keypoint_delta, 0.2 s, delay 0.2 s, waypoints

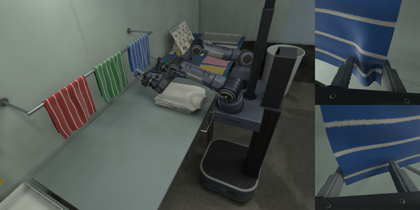R -137 685 1506, -79 -42 44, 37 -91 -20, 71. L -240 697 1320, -79 -43 44, -37 91 21, 45. Base. Camera 1772, -7 61 79, 99 11 0

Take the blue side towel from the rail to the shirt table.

R510502494525439485475564514 L510502493505488497494514503 B500499500
